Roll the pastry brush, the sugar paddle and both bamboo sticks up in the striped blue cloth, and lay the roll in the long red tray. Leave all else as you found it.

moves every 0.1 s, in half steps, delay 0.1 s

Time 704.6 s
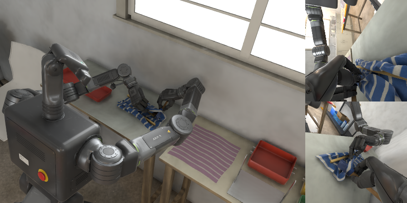C540 R529731514483598514404481522000t519541624i524557627m506553625r490543556l478542551e535689433 L506732509566575499502500600000t514460625i524452625m507449628r490457556l478459551e408714512

R496496503502492505500 L501496503500506500500
R499496502501492503500i494477489m499483490 L500496504
R499494502501492503500 L500496504500504500500
R499494502503494504500 L498496504500504500500
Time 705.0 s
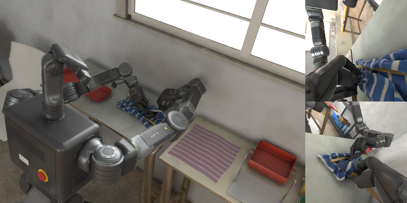C540 R529731514480597513404477517000t521541624i526557627m506552625r490543556l478542551e532688437 L506731510566575497505500600000t514460625i524452625m507449628r490457556l478459551e409713512

R496496500502492505500t499538478i493478490m499485491e439472556 L499498502500506500500
Re441474552 L501496503
R494492499i493477489 L500496504501504498500
R497498496t499535479i496472486m499483489e508504493 L496498498500500500500
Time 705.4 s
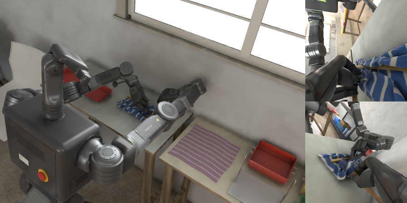C540 R528731514476596513404474513000t521543623i521559627m506553625r490543556l478542551e522684446 L506731511566575495508500600000t514460625i524452625m507449628r490457556l478459551e411712512

R500498496e515506488 L498500495500500500500
Rt497535479i493476489
hold
Rm499484491
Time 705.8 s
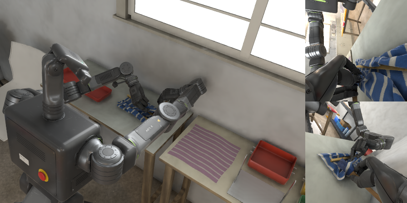C540 R528731515476596513404475513000t521542624i526558627m505553625r490543556l478542551e523684445 L506732511566575495508500600000t514460625i524452625m507449628r490457556l478459551e411713512

hold
Ri493478490m499482490
Rm497481488
Ri493477489
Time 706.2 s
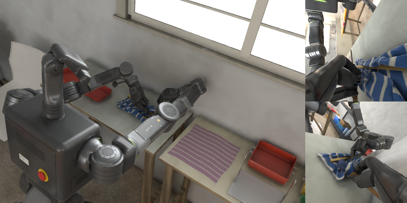C540 R528731515476596513404475513000t520543624i524558627m506553626r490543556l478542551e523684445 L506731511566575495508500600000t514460625i524452625m507449628r490457556l478459551e411712512

Ri495474487
R496494495 L498498499500502500500
R496494495502500501500t498536479i493478490 L500496500
Re495498504 L501496503
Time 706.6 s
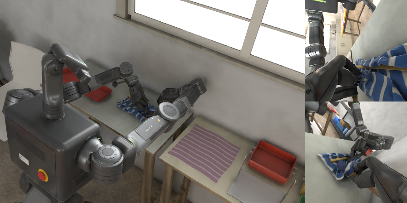C540 R528731515476596513404475513000t520542624i526556626m507553626r490543556l478542551e523684445 L506731511566575494509500600000t514460625i524452625m507449628r490457556l478459551e411712512

L503496504
Rt498536479i494476489m498482489 L502498505
L502498505
L502498505
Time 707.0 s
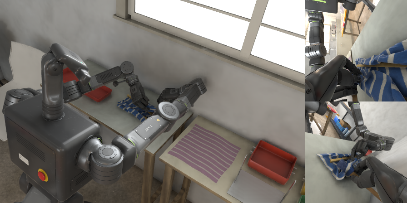C540 R528731515476596514404474513000t520542624i526557627m506553626r490543556l478542551e523684445 L507731512566575494509500600000t514460625i524452625m507449628r490457556l478459551e412711512

Ri493479491 L502496505
L500496504
L496496503
Rt498536479i495476488 L495496502
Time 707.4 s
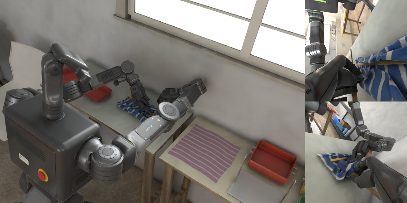C540 R528731515476596514404474513000t519542624i523557627m505553626r490543556l478542551e523684445 L507731513566575494509500600000t514460625i524452625m507449628r490457556l478459551e412711512

L492496502
L490498502
L490498502
L490500502
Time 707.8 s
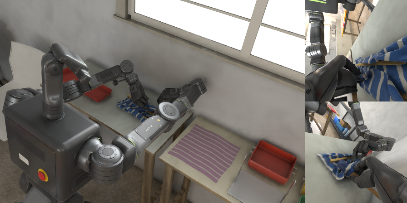C540 R528731515476596514404474513000t519542624i524557627m505553626r490543556l478542551e523684445 L506731514566575494509500600000t514460625i524452625m507449628r490457556l478459551e412711512

L492498502
L492498502
L492498502
L490498502
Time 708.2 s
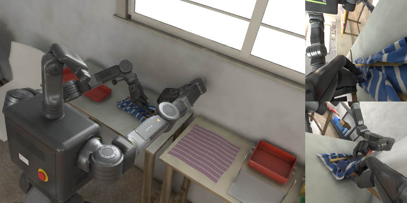C540 R528731515476596514404474513000t519542624i524557627m505553626r490543556l478542551e523684445 L505731514566575494509500600000t514460625i524452625m507449628r490457556l478459551e411711512

Rt497535480i494476489 L490498502
L489496503
L489498503
Ri493477490 L488498505
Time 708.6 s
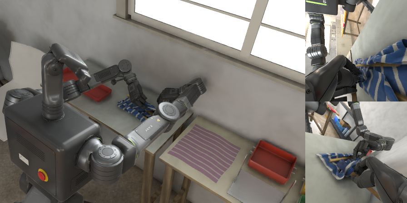C540 R528731515476596514404474513000t520542624i526558627m506553626r490543556l478542551e523684445 L504731515566575494509500600000t514460625i524452625m507449628r490457556l478459551e410711513

L488498505
L486498504
Rt496534480i494475488 L487498502
L487498502
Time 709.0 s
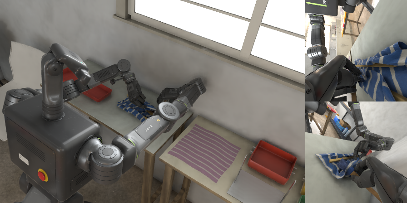C540 R528731515476596514404474513000t520543623i525559627m506554626r490543556l478542551e523684445 L502731515566575494509500600000t514460625i524452625m507449628r490457556l478459551e409711513

Rt496533481i494473488 L488498505
L486498504
L486498506
hold
